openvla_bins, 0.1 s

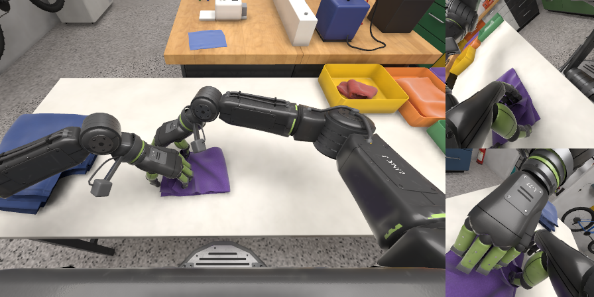R -151 22 577, -6 57 82, -100 0 -8, 50, tips 15 14 124, 21 79 125, 4 80 125, -13 80 121, -27 82 110. L -144 97 523, -8 58 81, -100 -1 -9, 56, tips 15 -11 124, 21 -82 125, 4 -82 125, -13 -82 122, -28 -85 110. Base. Head 0 55. Camera 509, 0 -57 -82

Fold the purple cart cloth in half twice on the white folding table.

128 128 128 128 128 128 133 128 128 128 128 128 128 128 128 128 128 128 128 128 128 128 128 128 128 128 127 128 149 128 128 128 128 128 128 128 128 128 128 128 128 128 128 128 128 128 128 128 128
